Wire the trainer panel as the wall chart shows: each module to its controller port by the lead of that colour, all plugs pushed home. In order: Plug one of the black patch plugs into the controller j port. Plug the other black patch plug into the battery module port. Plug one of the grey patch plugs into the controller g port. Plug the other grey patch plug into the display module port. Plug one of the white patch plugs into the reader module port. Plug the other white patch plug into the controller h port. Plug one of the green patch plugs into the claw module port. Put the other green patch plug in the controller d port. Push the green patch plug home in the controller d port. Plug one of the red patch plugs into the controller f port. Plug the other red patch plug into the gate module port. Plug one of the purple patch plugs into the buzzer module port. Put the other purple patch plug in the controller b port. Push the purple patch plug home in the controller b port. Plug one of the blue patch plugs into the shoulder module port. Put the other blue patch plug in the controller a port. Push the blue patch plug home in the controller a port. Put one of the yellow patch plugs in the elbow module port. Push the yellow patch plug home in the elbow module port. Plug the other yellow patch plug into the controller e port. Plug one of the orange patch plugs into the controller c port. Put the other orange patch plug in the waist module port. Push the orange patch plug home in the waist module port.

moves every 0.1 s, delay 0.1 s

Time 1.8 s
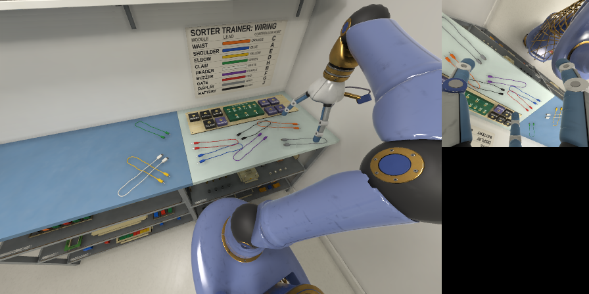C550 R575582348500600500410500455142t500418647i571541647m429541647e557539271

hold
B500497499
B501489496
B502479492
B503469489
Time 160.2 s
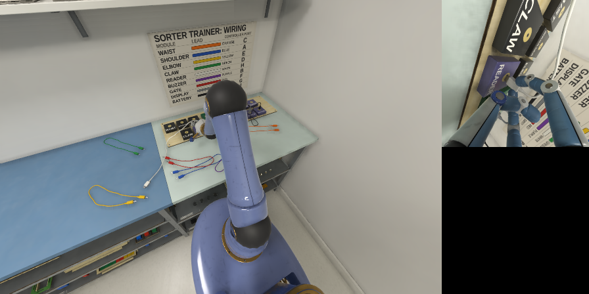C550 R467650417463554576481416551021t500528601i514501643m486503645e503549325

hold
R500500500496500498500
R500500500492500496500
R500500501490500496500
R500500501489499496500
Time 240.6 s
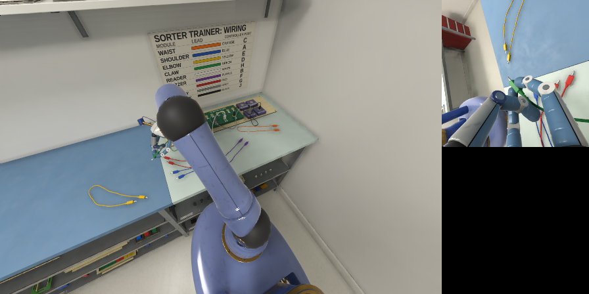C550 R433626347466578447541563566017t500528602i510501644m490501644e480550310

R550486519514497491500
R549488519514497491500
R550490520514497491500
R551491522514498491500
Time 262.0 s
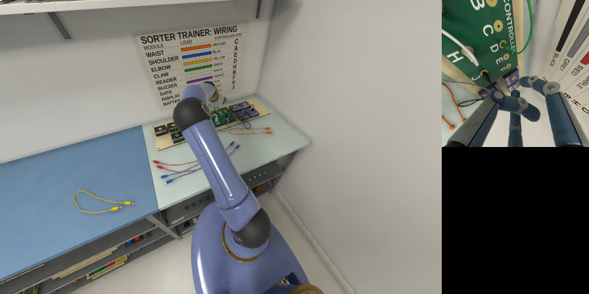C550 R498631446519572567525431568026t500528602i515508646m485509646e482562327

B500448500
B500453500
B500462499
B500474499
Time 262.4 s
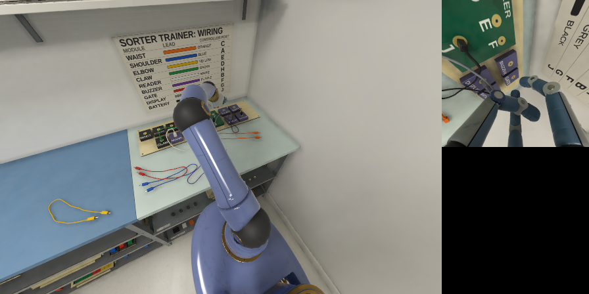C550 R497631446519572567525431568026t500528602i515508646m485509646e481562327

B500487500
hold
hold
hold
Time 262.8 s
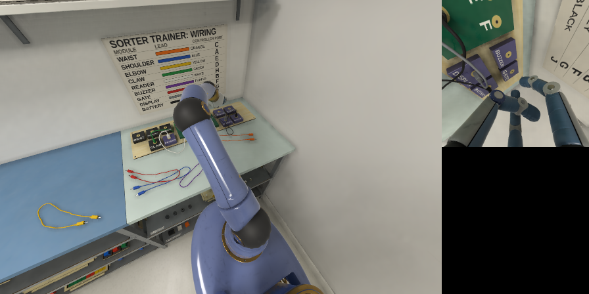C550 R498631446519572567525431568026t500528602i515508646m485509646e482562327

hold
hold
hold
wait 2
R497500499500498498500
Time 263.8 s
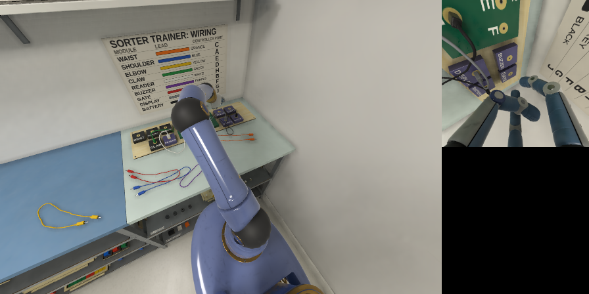C550 R493631444518571568508430571026t500528602i515508646m485509646e481561325

R464502483497470477500e487495482
R458504478497465473500e488493479
R453505473498461469500e490491477
R447506468499456466500e490490474
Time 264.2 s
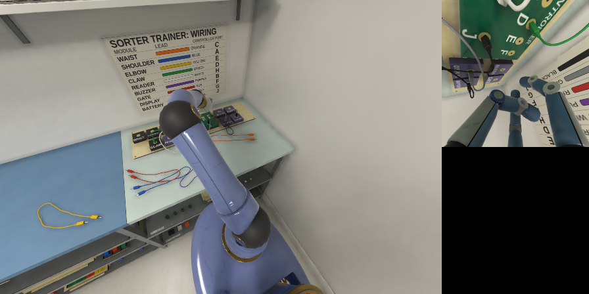C550 R477632436510569572452440564026t500528602i515508646m485509646e476558318

R443507463500452464500e491490472
R441508457501449462500e493489471
R439509450503446461500e495488470
R439511444506444461500
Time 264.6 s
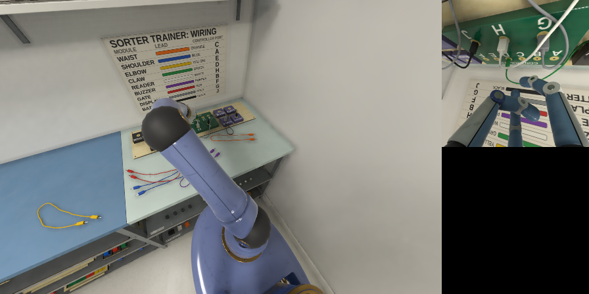C550 R452636419494567574402482508026t500528602i515508646m485509646e473554306

R440511437509443461500
R443512432511442462500
R448513429513443465500e505489473
R455513427515444469500e508489476
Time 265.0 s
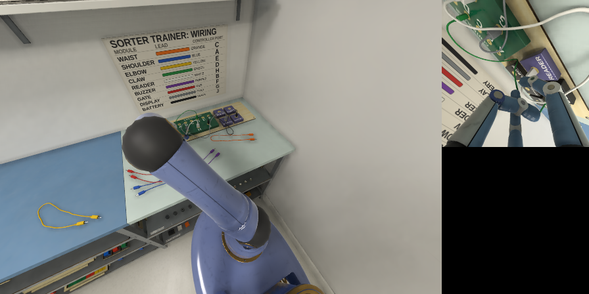C550 R427641391470566569435538435026t500528602i515508646m485509646e472549293

R462512426516447472500e509490477
R467511427516449476500e509491480
R474510431515453480500e510492484
R481510436515458483500e510492487
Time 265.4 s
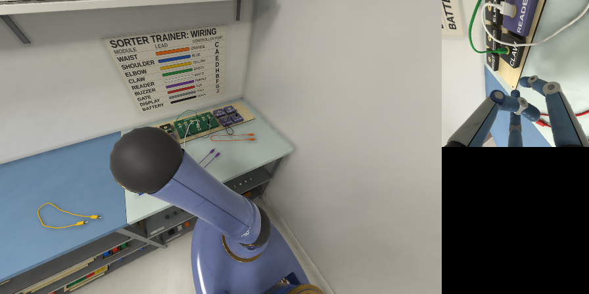C550 R411646360449567553513567427026t500528602i515508646m485509646e474545282

R487508444513464487500
R491506453511470490500
R494504464508476493500
R497503475506483496500
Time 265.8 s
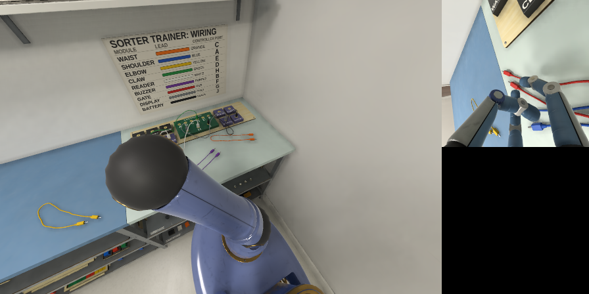C550 R406649337438569538556572459026t500528602i515508646m485509646e477543275

R499502486503491498500
hold
R500500500
hold
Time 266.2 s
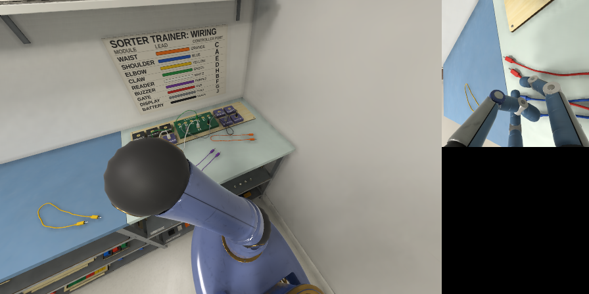C550 R405650332436569533562572469026t500528602i515508646m485509646e478542274

hold
R490504505500499500500
R481510509500498501500
R478514510500498501500e479514512
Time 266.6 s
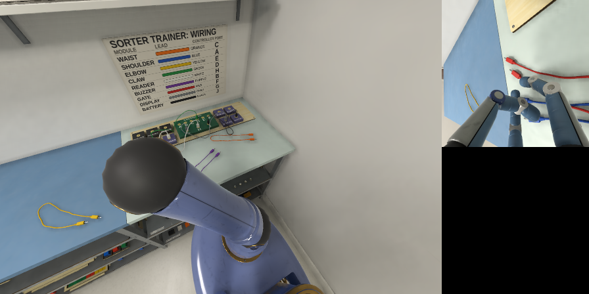C550 R402651333436569533562572469026t500528602i515508646m485509646e477543274

R481514508500498501500e481514510
R487513506
R492513503
R497509502
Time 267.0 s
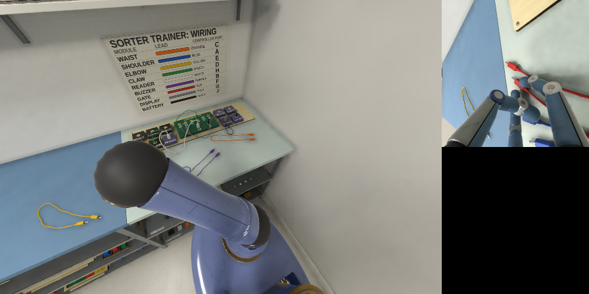C550 R396657336434569531562573470026t500528602i515508646m485509646e469549278

R500506501
R501503500
hold
Ri500501501m500501501
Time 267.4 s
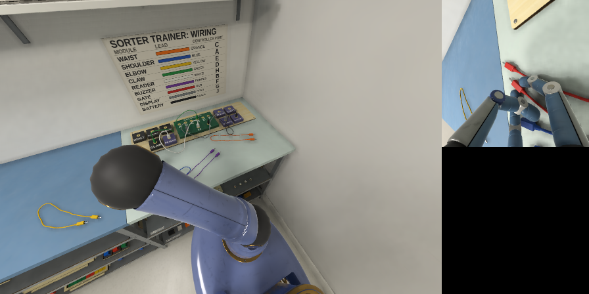C550 R395659336434569531562573470025t500528602i515508646m485508646e466551278

Ri500503501m500502501
Ri501504502m499503501
R499502500i501505502m499504501
Rm499505501
Ri501506501
hold
R500503500
hold
Ri493496500m507496500
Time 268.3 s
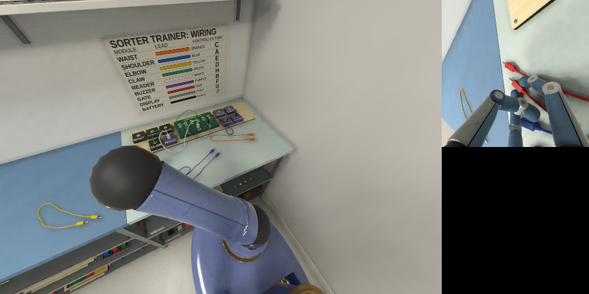C550 R395659336434568531562573470025t500528602i515508646m486508646e466552278

Ri487493493m513493493
hold
Ri490498494m510497494
Ri490501495m510500495
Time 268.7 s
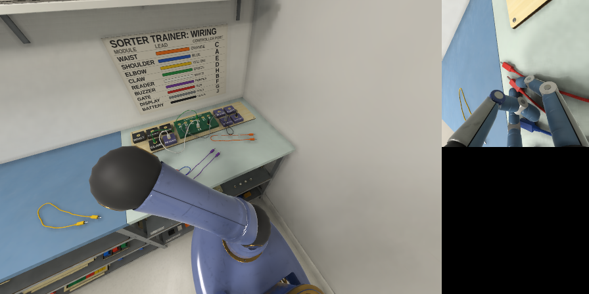C550 R395660336434569531562573470019t500528602i512503645m488503645e465552278

Ri491501496m510501496
hold
hold
hold
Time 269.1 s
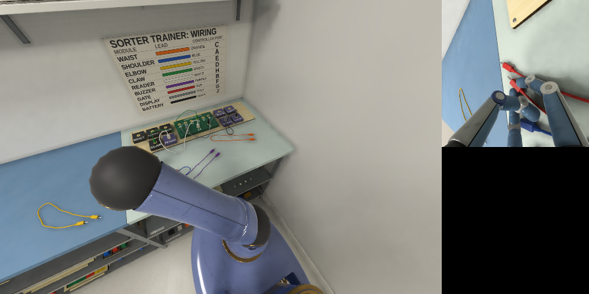C550 R395660336434569531562573470019t500528602i512504645m489504645e465552278

hold
Rt500499498i486495492m514495492
hold
Rt500500499
Ri487498493
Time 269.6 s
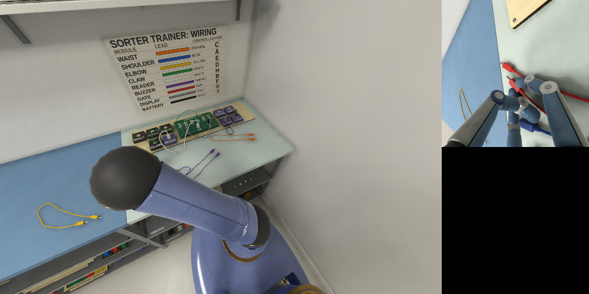C550 R395660336434569531562573470018t500528600i512502644m489502644e465552278

Rt500501501m514498493
Rt500500502
Rt500500501m514499493
hold
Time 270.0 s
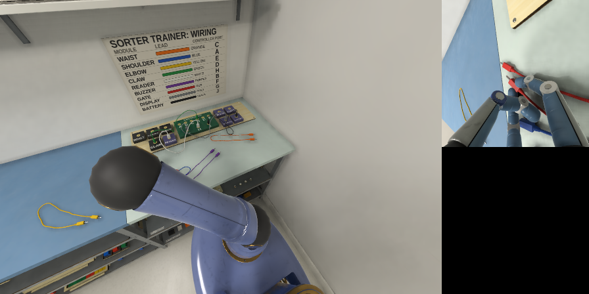C550 R395660336434569531562573470018t500528602i511501643m489501644e465552278

hold
R502486501
R506471502
R515461504
R524457507500501499500
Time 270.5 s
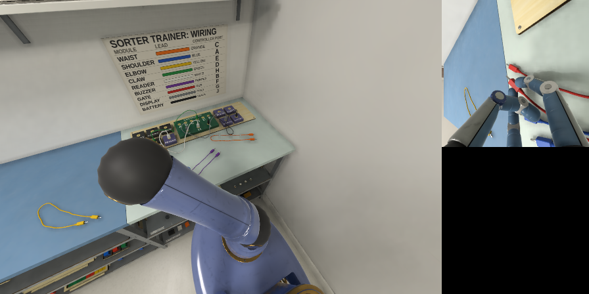C550 R397652337434568531562573470018t500528602i512501643m489501644e470548279

R533458509499504498500
R537463509498507496500
R529475507498508496500
R518485505498507496500
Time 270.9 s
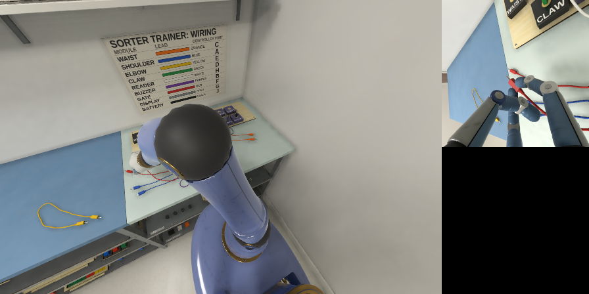C550 R410636340439571535562570465018t500528602i512501643m489501644e492536282

R512492504498507497500e522495513
R512492505498507497500e521496514
R513492504498506497500e518497509
R515491504498507497500e516497502
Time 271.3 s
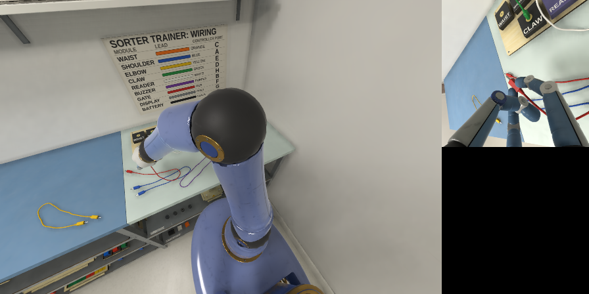C550 R416632342445574539561567457018t500528602i511501643m489501644e503534286

R521490505496512495500
R526489507494516493500
R528490507493517493500
R528491508493517494500
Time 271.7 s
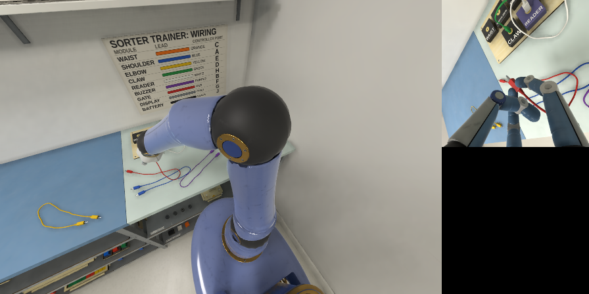C550 R426627345459580543556559442018t500528602i511501643m489501644e509532285

R527492509493518494500
R527493510492518494500
R527494511492518495500
R528494511492518496500
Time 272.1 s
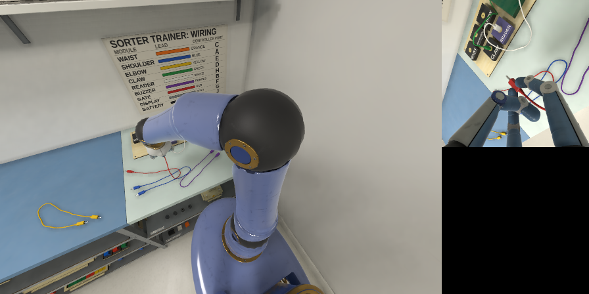C550 R438624349476588542543548424018t500528602i511501643m489501644e512531283

R529494510492518496500
R530495511491518496500
R530496512491518497500
R529497512491518497500
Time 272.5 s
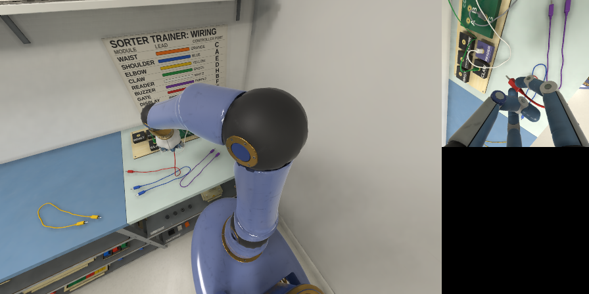C550 R451622353491593535524536410018t500528602i511501643m489501644e513531283

R529497513491518498500
R529499512491518498500
R529499512491518499500
R529498512491517500500
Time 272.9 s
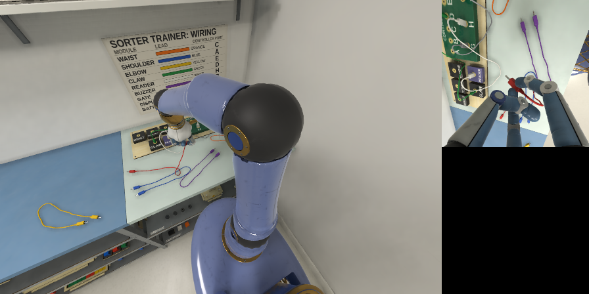C550 R463622358501597524500524403018t500528602i512501643m489501644e513532286

R529499513491517500500
R529499513491518501500
R529499513491518502500
R531499513492517502500
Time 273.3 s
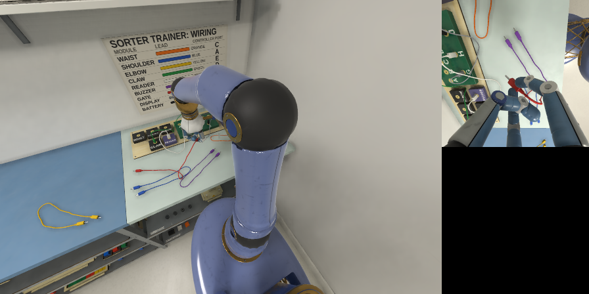C550 R475621363503599510474510404018t500528602i512501643m489501644e513532291

R531499512492517502500
R531499512492517503500
R531500512492518504500
R530500513492518505500
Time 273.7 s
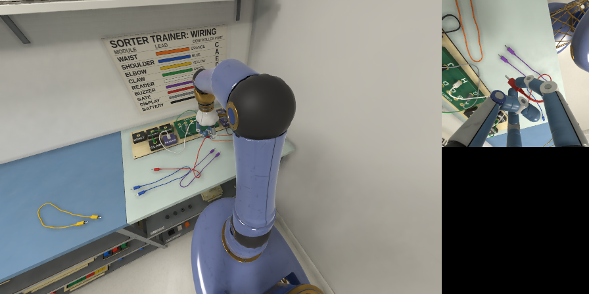C550 R488621368500600497451498413018t500528602i512501643m489501644e515534296

R530501514492517505500
R530500515493517505500
R530499514494517505500
R530498514494517506500
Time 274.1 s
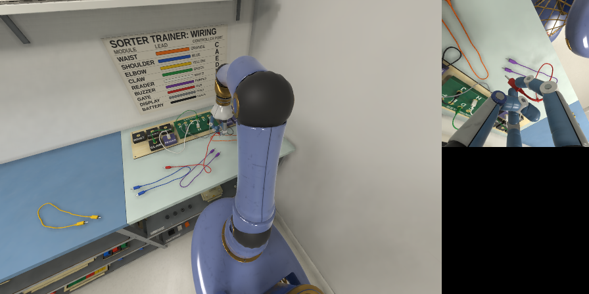C550 R500620374490599488431484429018t500528602i512501643m489501644e517536303

R530499515494518507500
R528499517494518507500
R527499518495517507500
R526499519496517508500
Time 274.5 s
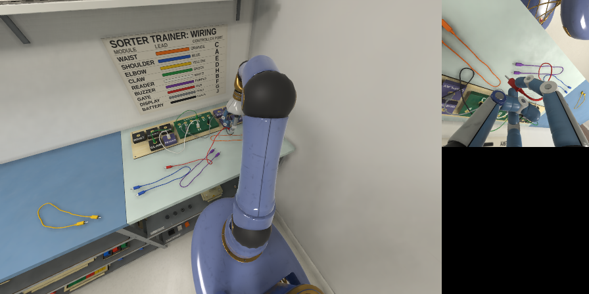C550 R512620380477596483417472451018t500528602i512501643m489501644e522539311

R525500519497517508500
R523500520497518508500
R520500523497518509500
R516500527498518509500
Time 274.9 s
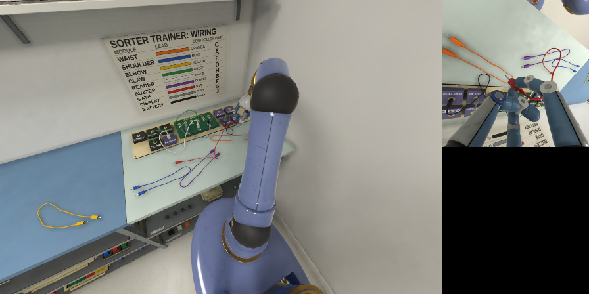C550 R522619389462591486412460475018t500528602i512501643m489501644e528544319

R508500530499517509500
R500500530499517509500
R494500529500518509500
R488500528501518509500
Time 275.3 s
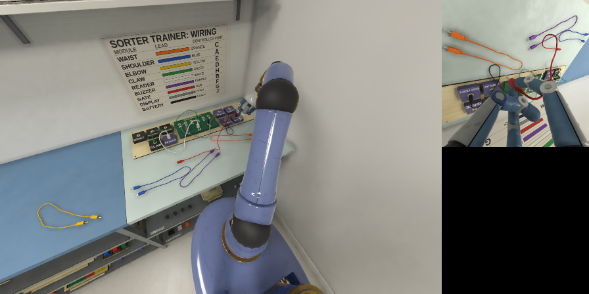C550 R524619402448585495415448498018t500528602i512501643m489501644e533550328

R484500527501518509500
R482501526502518509500
R481500525503518509500
R479500523503518509500
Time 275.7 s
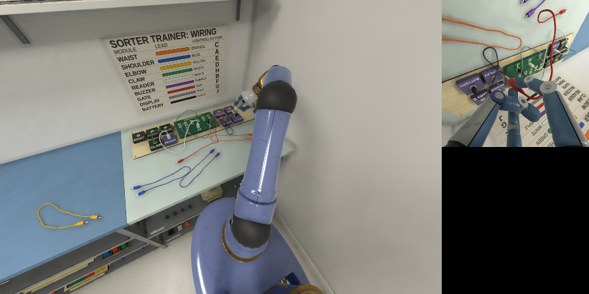C550 R517619414438578511424437519018t500528602i512501643m489501644e534553330

R477501524503518509500
R473502526504517508500
R466504531505517507500
R460506534504515506500
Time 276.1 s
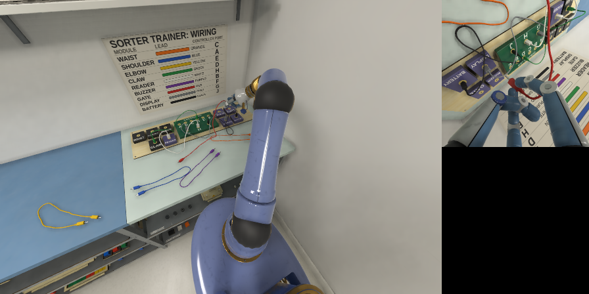C550 R507620425434569530439428533018t500528602i512501643m489501644e532552330

R458509535503511505500
R458513535503507503500
R459519534
R466520528
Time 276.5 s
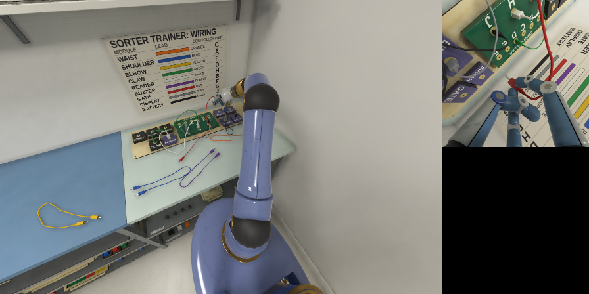C550 R490624440435564541449423539018t500528602i512501643m489501644e527557336

R481512515
hold
hold
hold
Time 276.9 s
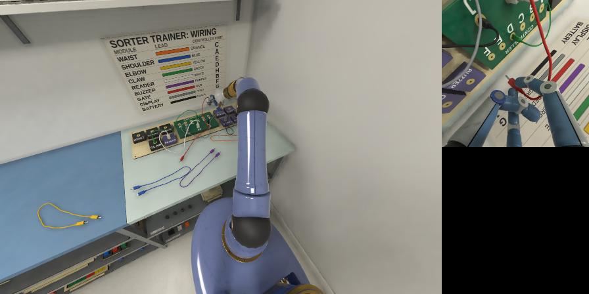C550 R484629446435564541449423538018t500528602i512501643m489501644e523564342

R491520506
R485539510
R488543509
R496531502
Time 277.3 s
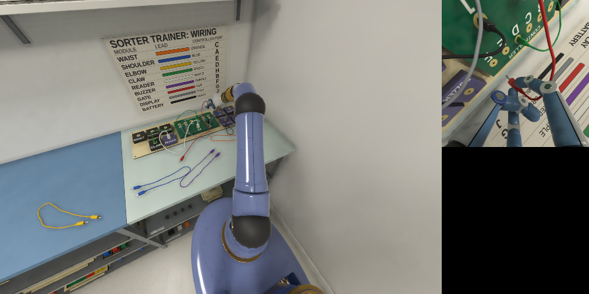C550 R480639448435564541449423538018t500528602i511501643m489501644e522569345

R500516499
R500506499
hold
hold
